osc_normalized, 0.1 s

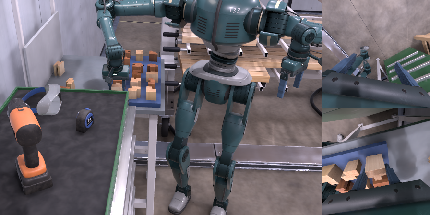R 332 -364 70, -30 -14 -94, 41 -91 0, 47. L 300 340 233, 0 0 -100, 94 -34 0, 110. Base. Camera 1537 371 825, -79 -34 -52, -42 91 4

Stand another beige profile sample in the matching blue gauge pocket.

[-0.001, 0.003, -0.003, 0.000, 0.000, 0.000, 0.22, 0.000, 0.000, 0.000, 0.000, 0.000, 0.000, -1.00, 0.000, 0.000, 0.000]
